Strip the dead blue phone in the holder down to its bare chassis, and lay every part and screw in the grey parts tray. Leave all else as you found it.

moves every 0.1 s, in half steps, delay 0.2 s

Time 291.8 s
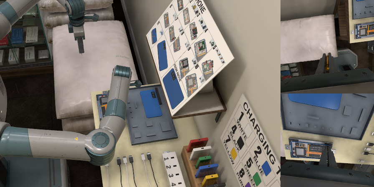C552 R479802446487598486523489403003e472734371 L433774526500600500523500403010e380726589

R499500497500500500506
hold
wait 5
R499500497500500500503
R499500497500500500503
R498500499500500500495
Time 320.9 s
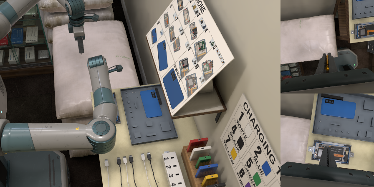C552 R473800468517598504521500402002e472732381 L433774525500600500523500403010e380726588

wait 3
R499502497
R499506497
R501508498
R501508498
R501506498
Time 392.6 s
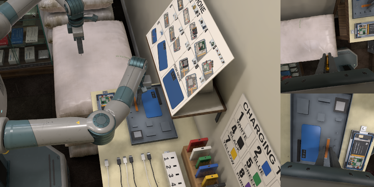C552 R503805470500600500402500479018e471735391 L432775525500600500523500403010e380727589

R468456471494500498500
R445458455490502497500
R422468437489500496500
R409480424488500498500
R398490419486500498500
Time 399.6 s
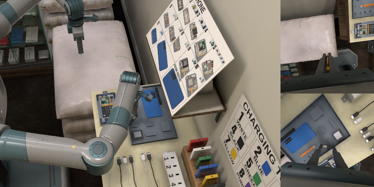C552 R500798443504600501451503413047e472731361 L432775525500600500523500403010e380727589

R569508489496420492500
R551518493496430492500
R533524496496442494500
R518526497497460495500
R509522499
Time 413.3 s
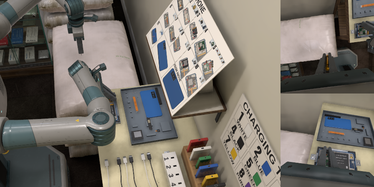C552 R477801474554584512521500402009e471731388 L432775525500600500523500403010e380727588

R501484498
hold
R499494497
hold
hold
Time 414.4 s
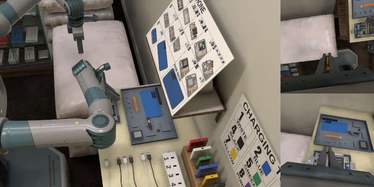C552 R484797470553584512521500402009e472728383 L432775525500600500523500403010e380727588

R619498425500500500500
R620496423
R622494422
R622494422
R621494424
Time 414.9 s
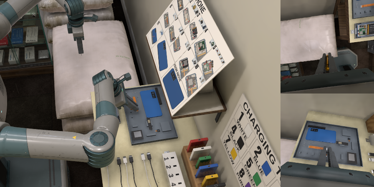C552 R507797456553584511521500402009e472727366 L432775525500600500523500403010e380727589

R616498426
R596514439
R570530451
R542538469
R522534484
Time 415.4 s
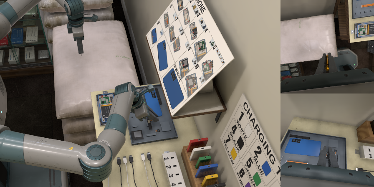C552 R529798443553584511521500402009e471727354 L432775525500600500523500403010e380727589

R509524492
R501514496
R499508497
R498502499500500500506
hold
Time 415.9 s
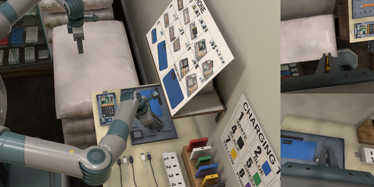C552 R533804440553584511521500402009e470730353 L432775525500600500523500403010e380727589

R498498499
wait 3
R492482499
R482466503499500502540
R455454510499500504540
R427454518498500508540
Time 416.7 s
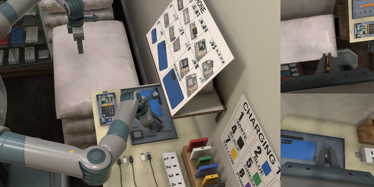C552 R533804440553584511521500402015e470731353 L432775525500600500523500403010e380727589

R398466528498500512519
R382480533498500514500
R371492534498500514500
R367496535498500514500
R367496535496500513500
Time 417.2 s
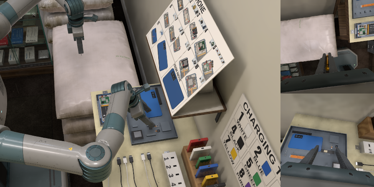C552 R519796444549587511521500402074e471726354 L432775525500600500523500403010e380727589

R367498533496500513500
R367500533496500513500e505492550 Le503504499
R369502533498500514500
R376504531498500514500
R390508527498500514500
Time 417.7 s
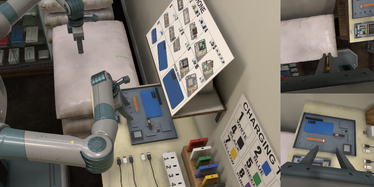C552 R493796451541591509521500402074e472724361 L432775525500600500523500403010e380727589

R420514518
R451520509498500508500
hold
hold
hold
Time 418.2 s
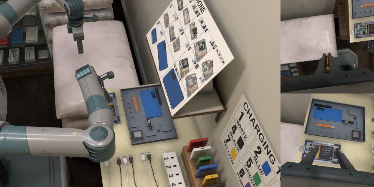C552 R474798457535594507521500402074e472725370 L432775525500600500523500403010e380727589

R498500499
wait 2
R499504497
R499508497
R499510497
R499510497
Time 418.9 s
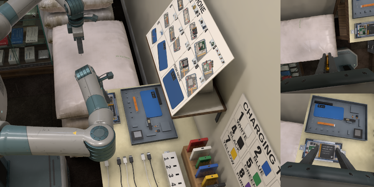C552 R473800457533594507521500402074e472726371 L432775525500600500523500403010e380727589

R497508497
R496506499
hold
hold
R499500497
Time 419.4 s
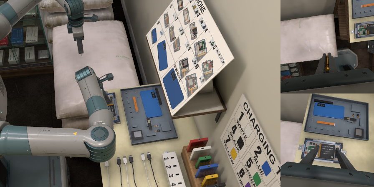C552 R473802457534594507521500402074e472727371 L432775525500600500523500403010e380727589

R499500497500500500489
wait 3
R499496497500500500493
R499494497
R499488497
R499482497
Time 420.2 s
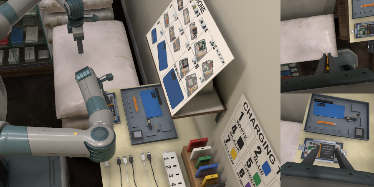C552 R473802457533594507521500402069e472728371 L432775525500600500523500403010e380727589

R499478497
R498478499
R498482499
hold
hold
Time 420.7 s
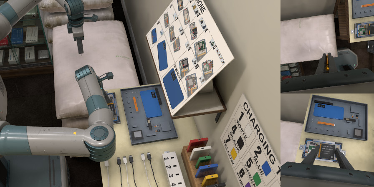C552 R473799457533594507521500402069e472726371 L432775525500600500523500403010e380727589

hold
hold
R521496492
R547494486
R583492477
R611492469
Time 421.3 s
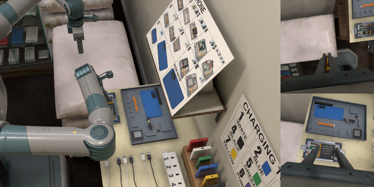C552 R474798457533594507521500402069e472725371 L432775525500600500523500403010e380727589

R632494463
R641494462
R641496460
R639496459
R639498459
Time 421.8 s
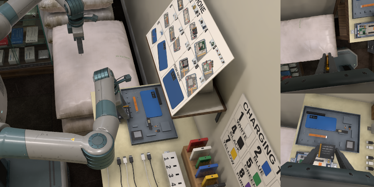C552 R494797452533594507521500402069e472725363 L432775525500600500523500403010e380727589

R639500459
R640502457
R638504458
R624512462
R602522470
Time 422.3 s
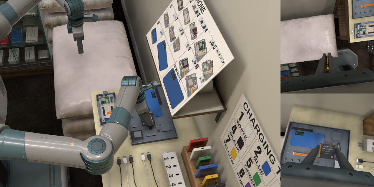C552 R522798444532594507521500402069e472726360 L432775525500600500523500403010e380727589

R565526481
R535526490
R511518497
R503510499501500498500
hold
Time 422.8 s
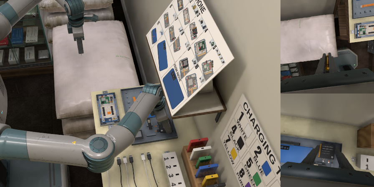C552 R541802439533594507521500402069e472729363 L432775525500600500523500403010e380727589

R498502499500500500514
R498500499500500500507
hold
hold
hold
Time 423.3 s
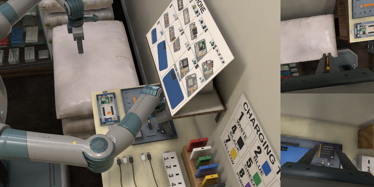C552 R541803439534594507521500402081e472730363 L432775525500600500523500403010e380727589

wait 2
R489484503501500498500
R475468511501500496460
R443458526503500490460
R409460540504500487460
R384472553506500483472
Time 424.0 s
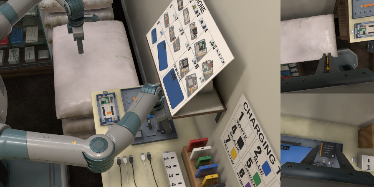C552 R540801440535594507521500402056e472729363 L432775525500600500523500403010e380727589

R372484557504500482500
R367492560504500482500
R364494563504500482500
R364494563506500483500
R362496562506500481500
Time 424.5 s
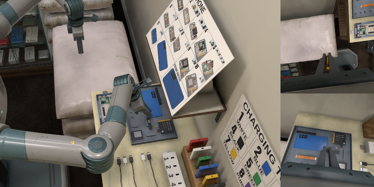C552 R517797451546589509521500402012e472726361 L432775525500600500523500403010e380727589

R363494560506500481500
R363492560504498480500
R369496560504500482500
R379504555503500484500
R411514542504500489500
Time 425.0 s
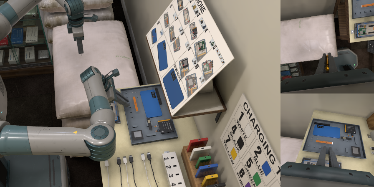C552 R491796464557581512521500402012e472727372 L432775525500600500523500403010e380727589

R443518526503500490500
R474516510
hold
hold
hold
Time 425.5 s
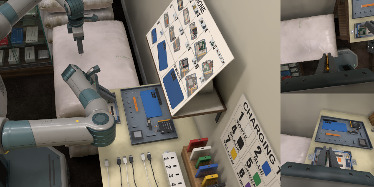C552 R477798471563577514521500402012e471731387 L432775525500600500523500403010e380727588

hold
R497504497
R497508497
R497512497
R499510497
R499508497
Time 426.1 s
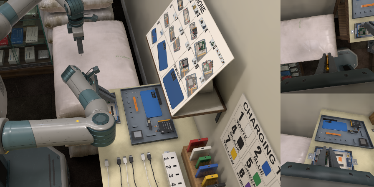C552 R476800471563577514521500402012e471732387 L432775525500600500523500403010e380727588

R499506497
R499504497
hold
hold
R499498497500500500495
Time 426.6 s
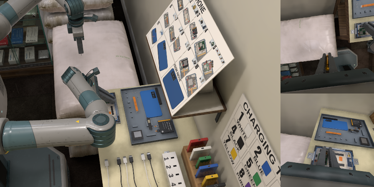C552 R476801471563577514521500402012e471733387 L432775525500600500523500403010e380727588

hold
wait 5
R497498501
R497496503
R497494501
R498490499
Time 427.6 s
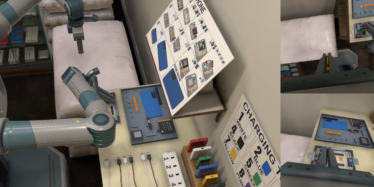C552 R476801471563577514521500402008e471733387 L432775525500600500523500403010e380727588

R498484499
R499480497
R499480497
R499482497
R499486497
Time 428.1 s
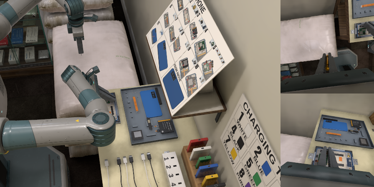C552 R476799471563577514521500402008e471732388 L432775525500600500523500403010e380727588

hold
hold
hold
hold
R521496488
R546492475
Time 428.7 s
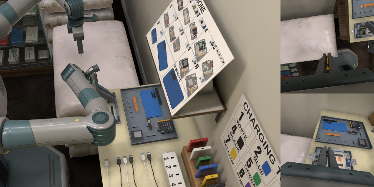C552 R476797471563577514521500402008e471730387 L432775525500600500523500403010e380727588

R581492459
R603494447
R623498439
R632498436
R637498435
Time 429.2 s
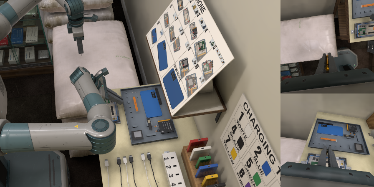C552 R489797465563577513521500402008e472729379 L432775525500600500523500403010e380727588

R637496435
R635496433
R633498434
R613514442
R588530455
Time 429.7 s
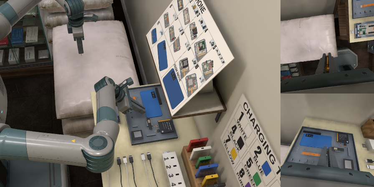C552 R515797453562577513521500402008e472727362 L432775525500600500523500403010e380727589

R554536471
R526534483
R509522492
R501512496
hold
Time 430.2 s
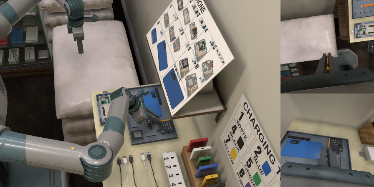C552 R530803446562577514521500402008e471730355 L432775525500600500523500403010e380727589

R499502497500500500505
hold
hold
hold
hold
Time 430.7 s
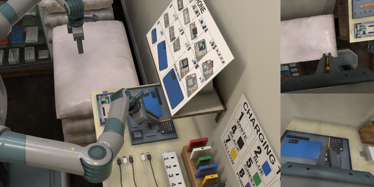C552 R530804445563577514521500402013e471731355 L432775525500600500523500403010e380727589

hold
R491484501503504503500
R479468506506512506503
R455452517513528517503
R430450528519544527495
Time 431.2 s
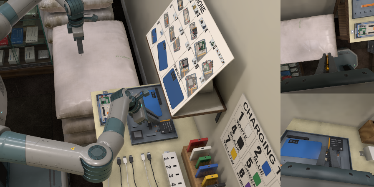C552 R529803446562577513520501402014e471731355 L432775525500600500523500403010e380727589

R407462541523558533500
R388480548524568537500
R378492553524574537500
R374498552520576536500
R371498553516578535500
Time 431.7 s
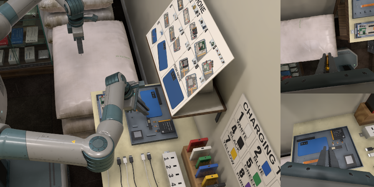C552 R514796453550586506486515402011e472728363 L432775525500600500523500403010e380727589

R369500554514578534500
R367500553510580533500
R368500552507582530500e489516597
R367500553503582528500e487492599
R366502555500582525500e483486598
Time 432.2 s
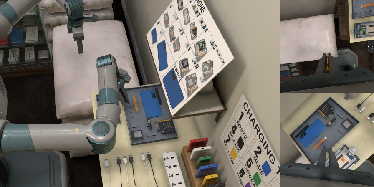C552 R489796464529596495435516426011e472732380 L432775525500600500523500403010e380727589

R378506553497576522500e482476595
R393512545496568518500e482484582
R427516529496550513500
R458514514497532510500
R482510505
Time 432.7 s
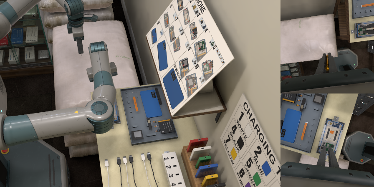C552 R466798474508598484405503469011e469729399 L432775525500600500523500403010e380727589

R492506499
hold
hold
hold
hold
R499504497
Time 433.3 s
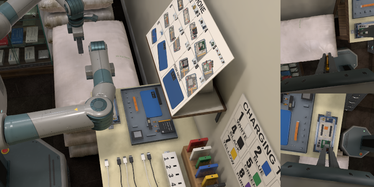C552 R462800476503598483402500478011e468730403 L432775525500600500523500403010e380727588

R499508497
R499512497
R499510497
R499508497
R499506497
hold
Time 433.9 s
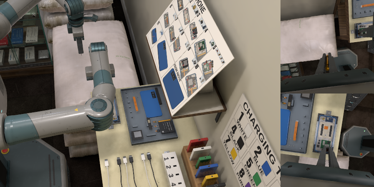C552 R462801476503598483402500478011e468731402 L432775525500600500523500403010e380727588

hold
hold
R499498497500502500496
hold
R499498497
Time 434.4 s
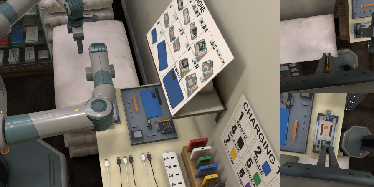C552 R462802476503598483402500478011e468732402 L432775525500600500523500403010e380727589

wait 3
R497498497
R492496498
hold
R496492499
R499488497
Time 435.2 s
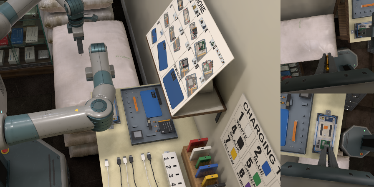C552 R462802475503598483402500479008e468732402 L432775525500600500523500403010e380727589

R499482497
R499480496
R499480496
R499484496
hold
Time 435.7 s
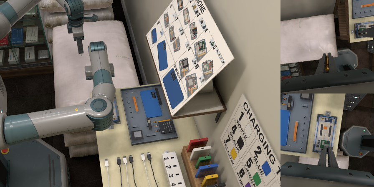C552 R462800475503598483402500479008e468730402 L432775525500600500523500403010e380727588

hold
hold
hold
R509498497502490501500
R523498495502480501500
R547500492504462501500
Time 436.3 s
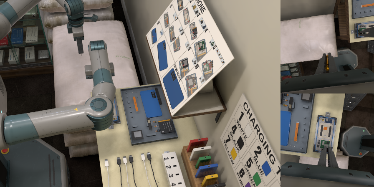C552 R462799475503598483402500479008e468729402 L432775525500600500523500403010e380727588

R566500492506446502500
R583498491505432504500
R594494490505424504500
R595494491506418502500
R597494494504416499500
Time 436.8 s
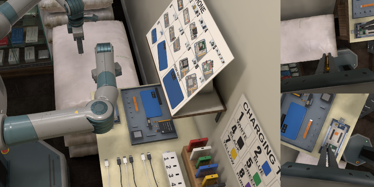C552 R473799474506599487413499450008e469729398 L432775525500600500523500403010e380727589

R597496494504416499500
R595494493503416497500
R595494491503416497500
R594496490502416494500
R588502493500416494500
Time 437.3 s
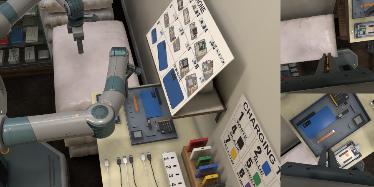C552 R492798473511599494454500411008e470728393 L432775525500600500523500403010e380727589

R580508494501418492500
R559518498499426491500
R539528498499438491500
R519530500500458494500
R507526498499476496500
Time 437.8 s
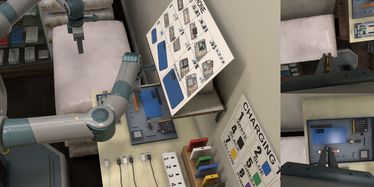C552 R508800472515599502506501400008e471728390 L432775525500600500523500403010e380727589

R501518498
R499510497
R497504497
R497500497500500500506
hold
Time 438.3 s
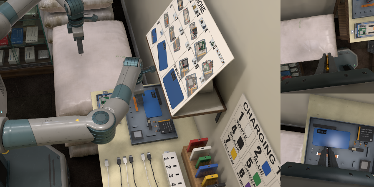C552 R509804472517598503521500402008e471730389 L432775525500600500523500403010e380727589

hold
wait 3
R494484498502506501500
R488468498501516503505
R473456500501540504500
R456456500500560506497
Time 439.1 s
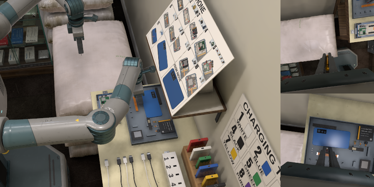C552 R509804472517598503519500402014e471730389 L432775525500600500523500403010e380727589

R434464504500578506500
R420476506498588506500
R410486506499592504507
R403494506497592503500
R399498507496592501500
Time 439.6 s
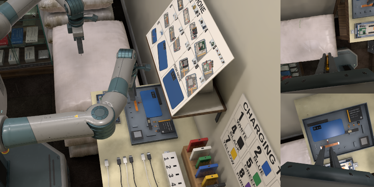C552 R499797473514599497475500403019e471726392 L432775525500600500523500403010e380727589

R394500508496594499500
R391500511495594496500
R391500513493594496500
R404504511493588496500
R422510508494580494500
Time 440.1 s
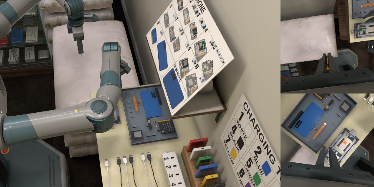C552 R479797476509599487423499436016e469727398 L432775525500600500523500403010e380727589

R449514502496560494500
R473514500497540497500
R488510498
R494506498498510499500
hold
